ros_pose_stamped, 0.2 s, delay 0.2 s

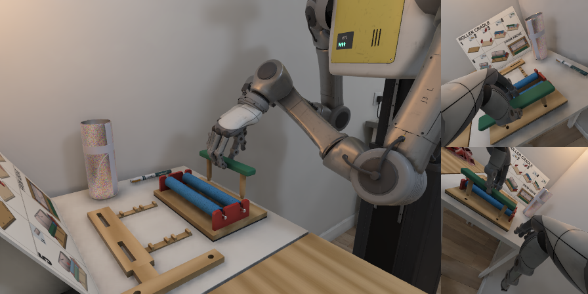R 370 -240 81, 9 3 -100, 94 34 10, 104, tips 9 -10 133, 25 112 135, 7 113 135, -11 113 131. L 442 -55 113, 6 -16 -99, -93 -36 0, 24, tips 15 -31 134, 25 -72 135, 6 -72 134, -11 -72 131. Base. Camera 635 615 351, -25 -93 -28, -97 26 1
right_pose: {position: {x: 0.3696, y: -0.2396, z: 0.0807}, orientation: {x: 0.572, y: 0.819, z: 0.040, w: 0.027}}
right_gripper: {position: 0.1037}
right_thumb: {thumb_x: 0.0088, thumb_y: -0.0099, thumb_z: 0.1331}
right_index: {index_x: 0.0249, index_y: 0.1122, index_z: 0.1349}
right_middle: {middle_x: 0.0065, middle_y: 0.1127, middle_z: 0.1353}
right_ring: {ring_x: -0.0114, ring_y: 0.1131, ring_z: 0.1313}
left_pose: {position: {x: 0.4419, y: -0.0546, z: 0.1134}, orientation: {x: 0.823, y: -0.562, z: 0.070, w: 0.049}}
left_gripper: {position: 0.0243}
left_thumb: {thumb_x: 0.0155, thumb_y: -0.0315, thumb_z: 0.1336}
left_index: {index_x: 0.0250, index_y: -0.0719, index_z: 0.1351}
left_middle: {middle_x: 0.0061, middle_y: -0.0722, middle_z: 0.1345}
left_ring: {ring_x: -0.0110, ring_y: -0.0720, ring_z: 0.1313}
base: {forward: 0.0000, left: 0.0000, turn_left: 0.000}

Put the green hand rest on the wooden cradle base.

right_pose: {position: {x: 0.3694, y: -0.2400, z: 0.0807}, orientation: {x: 0.572, y: 0.819, z: 0.040, w: 0.027}}
left_pose: {position: {x: 0.4422, y: -0.0552, z: 0.1083}, orientation: {x: 0.822, y: -0.563, z: 0.070, w: 0.050}}
left_gripper: {position: 0.0097}
left_thumb: {thumb_x: 0.0155, thumb_y: -0.0585, thumb_z: 0.1236}
left_index: {index_x: 0.0232, index_y: -0.0537, index_z: 0.1292}
left_middle: {middle_x: 0.0064, middle_y: -0.0651, middle_z: 0.1326}
left_ring: {ring_x: -0.0110, ring_y: -0.0683, ring_z: 0.1303}
base: {forward: 0.0001, left: 0.0000, turn_left: 0.000}
